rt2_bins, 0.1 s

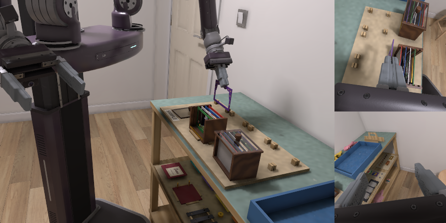R 289 -433 354, 90 -24 -38, -26 -97 -1, 94. L 451 238 209, 48 -47 -74, -71 -71 -1, 1. Base. Camera 668 -784 543, -37 83 -41, 91 42 4

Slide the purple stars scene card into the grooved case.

0 128 128 128 128 128 128 0 120 112 132 128 128 128 254 128 128 128
